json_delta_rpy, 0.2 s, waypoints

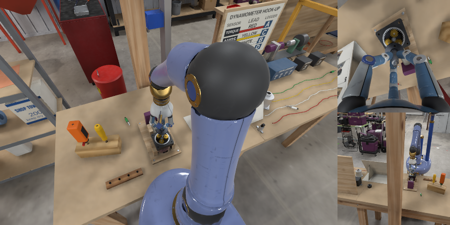R 389 -11 169, -2 2 -100, 84 55 -1, 9, tips 0 -11 146, 13 8 146, -10 5 146. Base. Camera 11 121 733, 59 -25 -77, -39 -92 0

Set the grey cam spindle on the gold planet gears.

{"arm": {"position": {"x": -18.2, "y": 7.8, "z": -7.6}, "rotation": {"roll": 0.4, "pitch": 0.9, "yaw": -2.4}, "grip": 0.08, "thumb": {"thumb_x": 1.0, "thumb_y": 20.0, "thumb_z": -12.0}, "index": {"index_x": -26.0, "index_y": -17.0, "index_z": -19.0}, "middle": {"middle_x": 25.0, "middle_y": -12.0, "middle_z": -18.0}}, "base": {"forward": 0.2, "left": 0.1, "turn_left": 0.0}}
